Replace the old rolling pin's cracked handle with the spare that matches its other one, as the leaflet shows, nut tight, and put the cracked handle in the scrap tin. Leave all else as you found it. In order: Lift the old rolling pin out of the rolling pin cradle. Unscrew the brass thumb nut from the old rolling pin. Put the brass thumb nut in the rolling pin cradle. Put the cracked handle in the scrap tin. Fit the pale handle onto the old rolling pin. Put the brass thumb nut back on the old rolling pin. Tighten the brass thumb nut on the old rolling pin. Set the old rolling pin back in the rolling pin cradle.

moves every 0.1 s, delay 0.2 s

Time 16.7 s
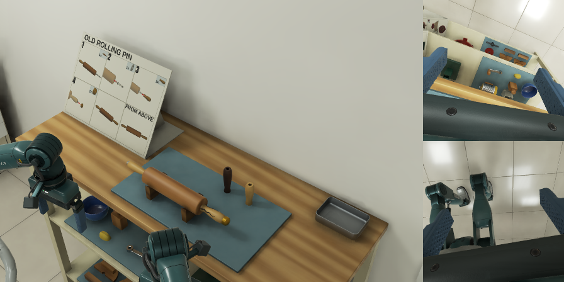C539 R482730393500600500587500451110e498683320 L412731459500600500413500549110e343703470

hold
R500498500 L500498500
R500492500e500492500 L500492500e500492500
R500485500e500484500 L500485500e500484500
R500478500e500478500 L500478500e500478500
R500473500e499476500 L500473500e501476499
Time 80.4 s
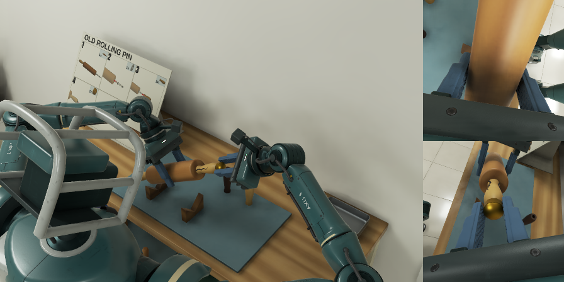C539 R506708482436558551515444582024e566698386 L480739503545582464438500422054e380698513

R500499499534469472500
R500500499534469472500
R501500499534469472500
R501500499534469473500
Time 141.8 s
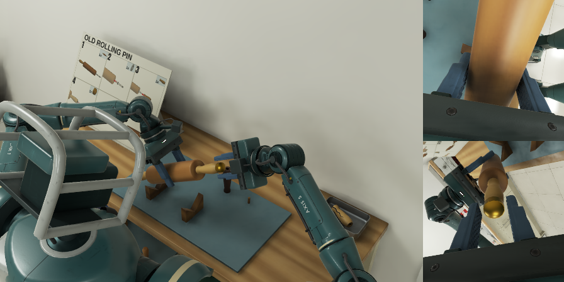C539 R506708482436557551534581452033e566706389 L480739503545582464438500422054e380698513

R499500500533470473500
R500499500531472475500
R500500500526476479500
R500500500519483485500
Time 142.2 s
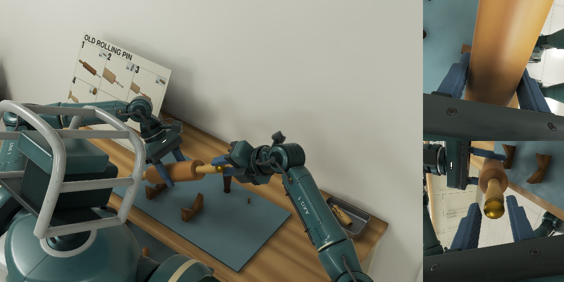C539 R506708482436557551572569513033e566708390 L479739503545582464437500422054e380698513

R500500500512490490500
R500499499506495495500
hold
R500500500
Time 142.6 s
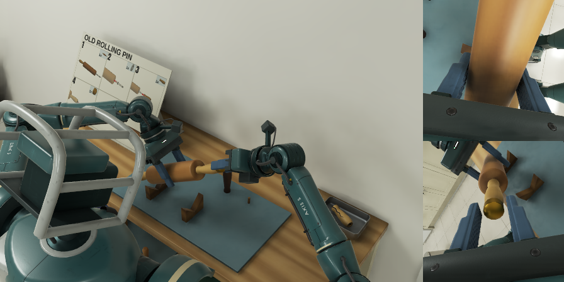C539 R506708482436557551577551538033e566710391 L479739503545582464438500422054e380698513

R500500500500500500467
hold
hold
hold
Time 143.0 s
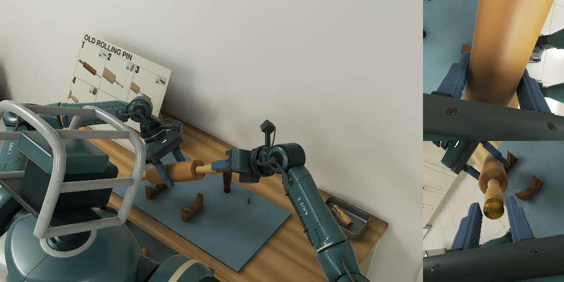C539 R506708482436557551577551539024e566710391 L479739503545582464437500422054e380698513

hold
hold
R499500500496503503500
R499500500492508507500
R499500500485514513500
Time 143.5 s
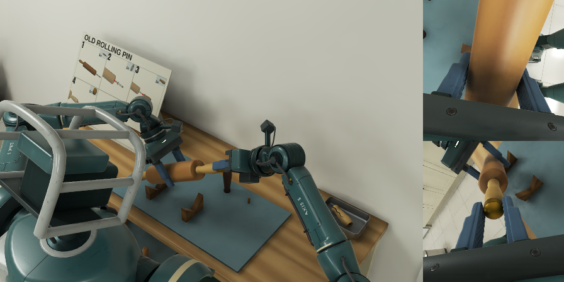C539 R506708482436557551576553536023e566710391 L479739503545582464437500422054e380698513

R500500499478520518500
R500500500472525523500e501491497
R500500500468529526500
R500500500466530527500
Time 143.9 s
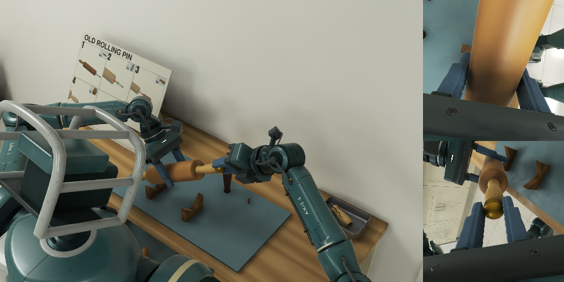C539 R506708482436557551565576497023e566708390 L479739503545582464437500422054e380698513

R500500500466531527500
R500501500466531528500
R499500499466531528500
R499500499465531528500e501489496
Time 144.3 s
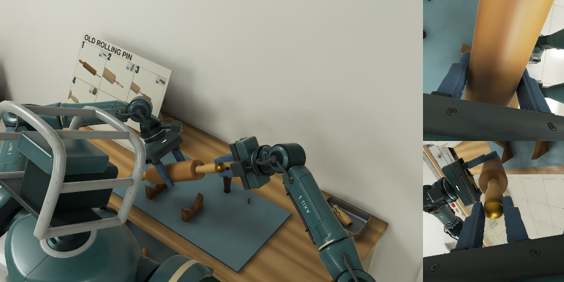C539 R506708482436557551519577439023e566705389 L479739503545582464437500422054e380699513

R499500500465531527500
R499500500465531527500
R499501499466530527500
R499500499466531527500
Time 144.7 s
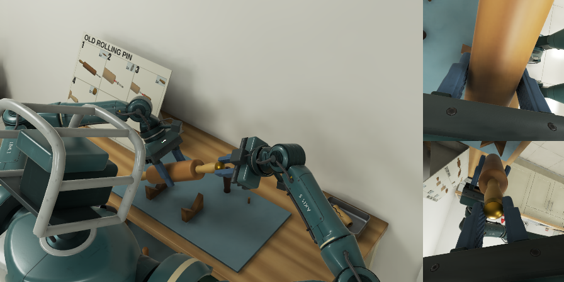C539 R506708482436557551461533414023e566701387 L479739503545582464437500422054e380698513

R500499499466531527500
R500500500466531527500e499489498
R500500500465531528500
R500500500466531527500
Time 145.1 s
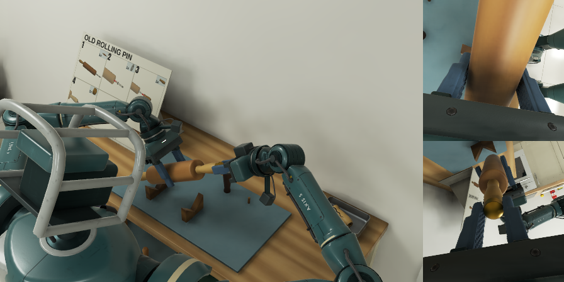C539 R506708482436557551426471440023e566697386 L479739503545582464437500422054e380698513

R500499500466531527500
R500500500466531528500
R500500501466531527500
R500500500466531527500e499488496
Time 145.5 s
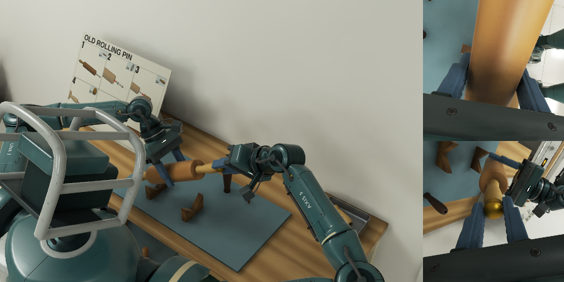C539 R506708482436557551433425500023e566695385 L480739503545582464438500422054e380699513

R500500500465531527500
R500500500465531527500
R500501500465531527500
R500501500465531527500
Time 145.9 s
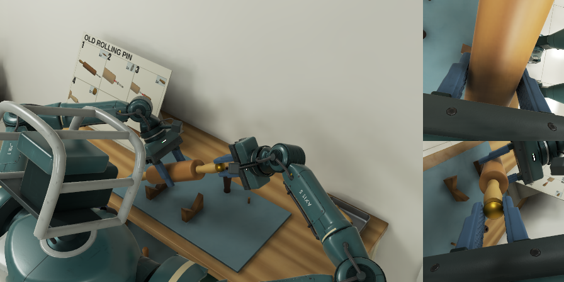C539 R506708482436557551479423560023e566690384 L480739503545582464438500422054e380698513

R500500499466530527500
R500500500466530527500e497486498
R500500500465530527500
R499500500469527524500
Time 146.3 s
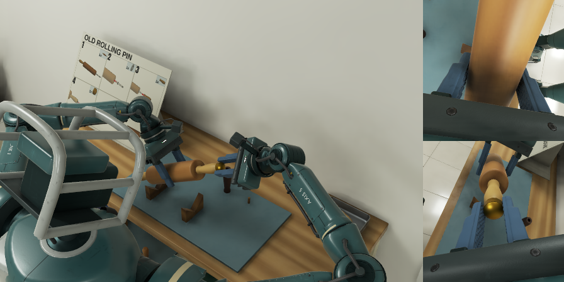C539 R506709482436557551537465586023e565686383 L480739503544582464438500422054e380698513

R500501499474524521500
R500501499481517515500
R500500499487511510500
hold
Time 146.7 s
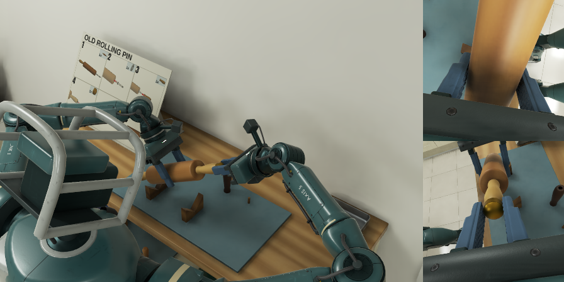C539 R506709482436557551568512572023e564682382 L480739503544582464437500422054e380698513

R500500500498501501500
hold
hold
R499500499500500500515
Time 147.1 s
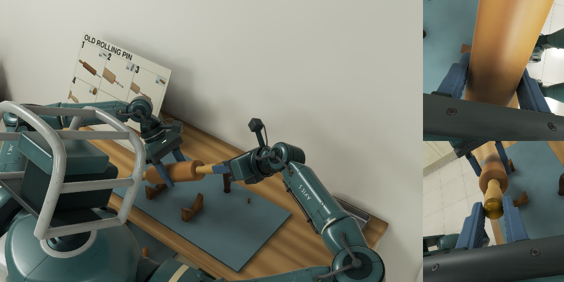C539 R506709482436557551571519568023e564682383 L480739503544582464438500422054e380698513

R499500499500500500509
R500500500
hold
R500500500501500499500
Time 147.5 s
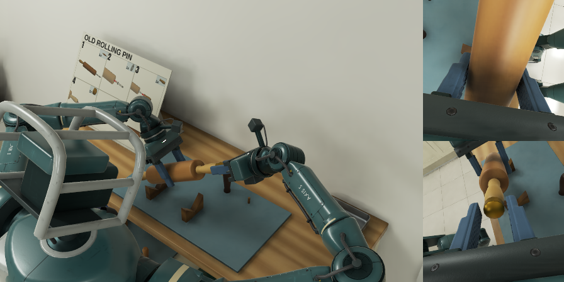C539 R506709482436557551571519568032e564682383 L480739503545582464438500422054e380698513

R500500499504497497500
R500499499508493493500
R500500500515486488500
R500500500522480482500
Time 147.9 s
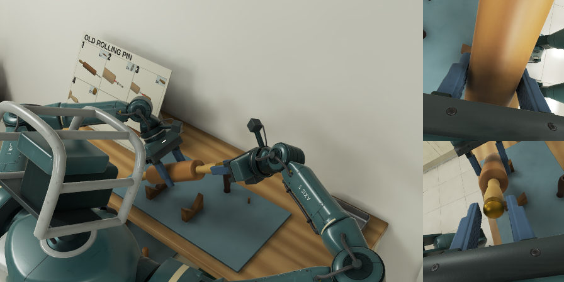C539 R506709482436557551568511572032e564682382 L479739503545582464438500422054e380698513

R500500500528475477500
R500500499532471474500
R499500499534469473500
R500500500534469472500
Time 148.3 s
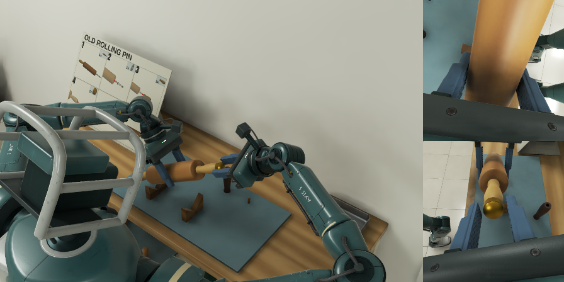C539 R506709482436558551536464586032e565686383 L479739503545582464438500422054e380698513

R500500500534470472500e501506502
R500499500535469472500
R500499500535469473500
R500500500534470473500
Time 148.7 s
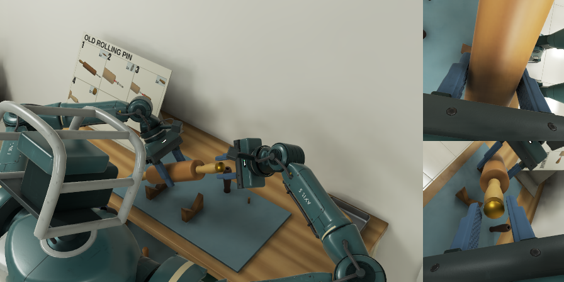C539 R506708482436558551477423559032e566690384 L479739503545582464438500422054e380698513

R500500500533470473500
R499500500534469472500
R500500500534469472500
R500500500534469473500e501506500
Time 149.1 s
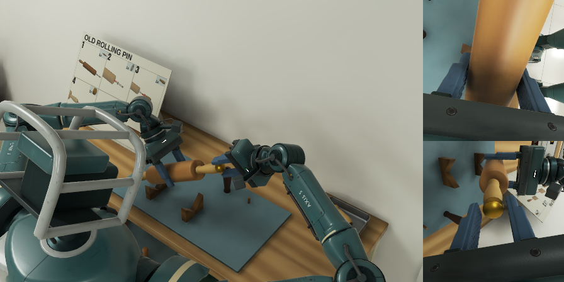C539 R506709482436558551429430491032e566694386 L479739503545582464438500422054e380698513

R500500500535469473500
R500499499535469472500
R500500499534469472500
R500500500534469472500
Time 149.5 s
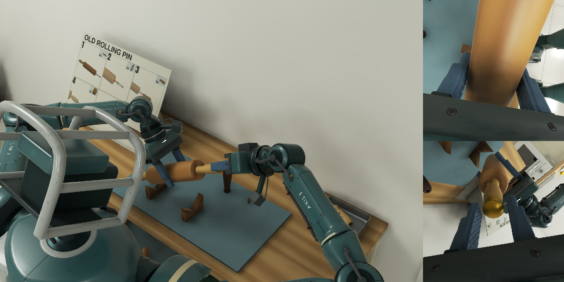C539 R506708482436557551428480433032e566697386 L479739503545582464438500422054e380698513

R500500500534470473500
R500500500534470473500
R500500499534469472500e500506502
R499500499534469472500
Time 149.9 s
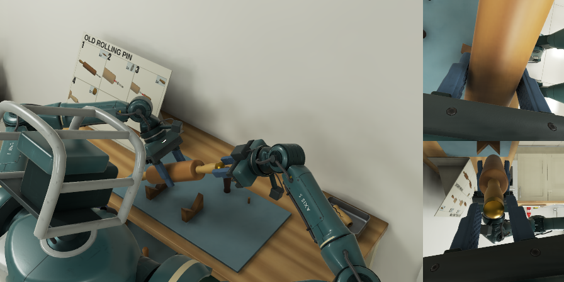C539 R506708482436557552468541415032e566702388 L480739503545582464438500422054e380698513

R499499500535469472500
R499499500534469473500
R500500500534469472500
R500500500534469472500e500505501
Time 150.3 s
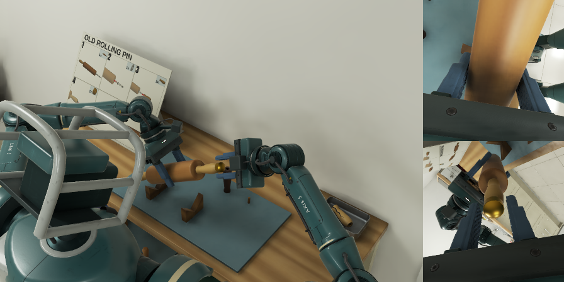C539 R506708482436557552519577439032e566705389 L480739503545582464438500422054e380698513

R500499500534469472500
R500500499533470473500
R500500499530473476500
R500500500527476479500
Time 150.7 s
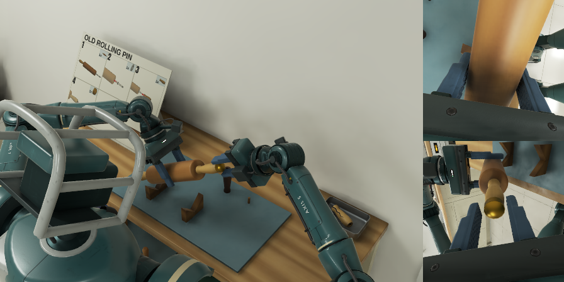C539 R506708482436557551566575498032e566707390 L479739503545582464438500422054e380698513

R500500500519482484500
R500500500512489490500
R499500500506495495500
hold
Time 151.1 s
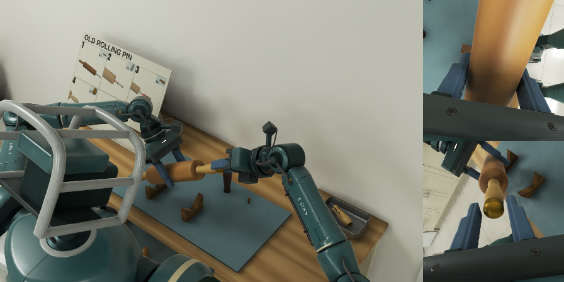C539 R506708482436557551576552538032e566710391 L479739503545582464438500422054e380698513

hold
R500499500500500500467
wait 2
R500500499
hold
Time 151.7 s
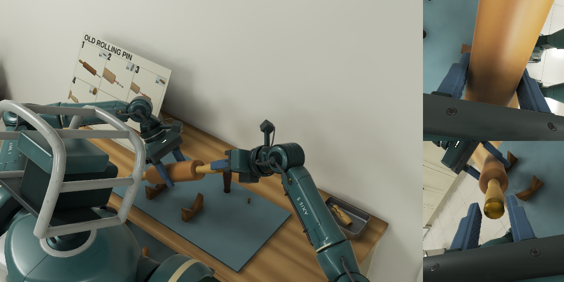C539 R506708482436557551577551539032e565710391 L479739503545582464438500422054e380698513

hold
hold
hold
R500500500496503503500
R500500500491507507500
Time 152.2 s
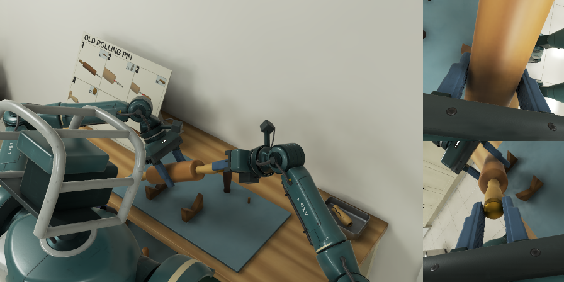C539 R506708482436557551577551539023e566710391 L479739503544582464437500422054e380698513

R499500500485514513500
R499500499478520518500
R499500499472525523500e501491497
R500500500468529526500
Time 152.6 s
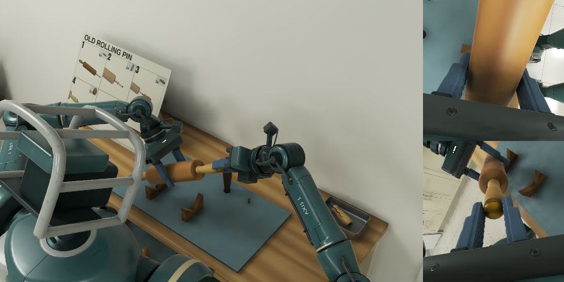C539 R506709482436557551573566518023e566709391 L479739503544582464437500422054e380698513

R500500500466530527500
R500500500466531527500
R500501500466531527500
R500501499466531528500e501490496
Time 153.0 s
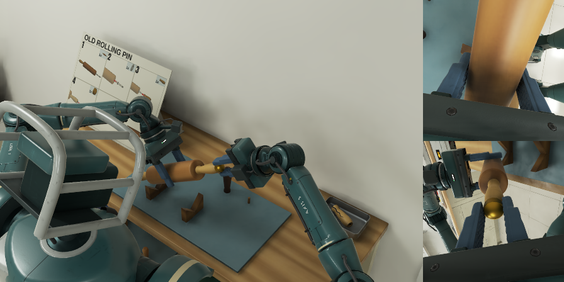C539 R506708482436557551539582458023e566706389 L479739503545582464437500422054e380699513

R500500500465531528500
R499500500465531528500
R499500500465531528500
R499500500466531527500
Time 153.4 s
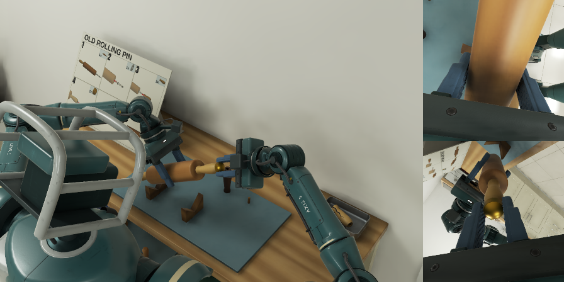C539 R506708482436557551481554418023e566702388 L479739503545582464437500422054e380699513

R500500500466531527500
R500500500466530527500e500490497
R500500500466531528500
R500499500466531527500
